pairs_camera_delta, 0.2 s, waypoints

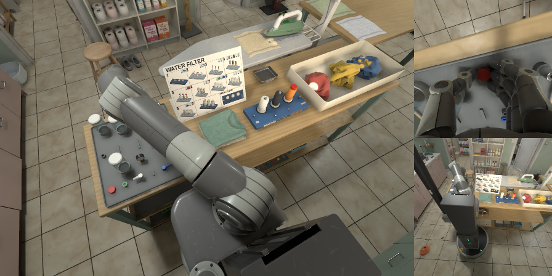R -387 -121 1070, 0 51 86, 99 -11 7, 28, tips 0 -24 175, 30 22 177, 0 27 178, -30 22 177. Base. Head -26 60. Camera 894, 0 -50 -87

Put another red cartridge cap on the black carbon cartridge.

position x=+0 y=-6 z=-11 grip=-15 thumb thumb_x=+0 thumb_y=+3 thumb_z=-1 index index_x=+0 index_y=+0 index_z=+0 middle middle_x=+0 middle_y=-5 middle_z=-1 ring ring_x=+0 ring_y=+0 ring_z=+0 | base forward=+0 left=+0 turn_left=+0.0
